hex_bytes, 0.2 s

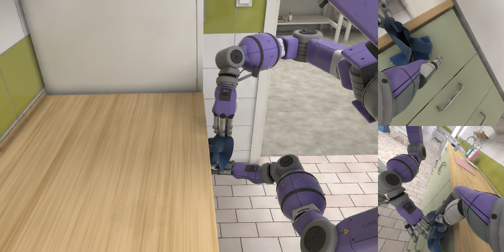R 106 544 809, 0 100 0, -24 0 -97, 0, tips 14 38 125, 22 50 126, 4 50 126, -12 47 122. L 133 756 802, -37 92 15, 84 40 -35, 32, tips 55 -104 75, 26 -141 101, 7 -161 92, -19 -146 96. Camera 1418, -1 54 84, 100 2 0

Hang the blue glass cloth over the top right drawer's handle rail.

84B7E690A800800800FFF8008008008008008008008008008008008007D986D89E7967F7805B4A8008008008008008007FB81281280B80680D
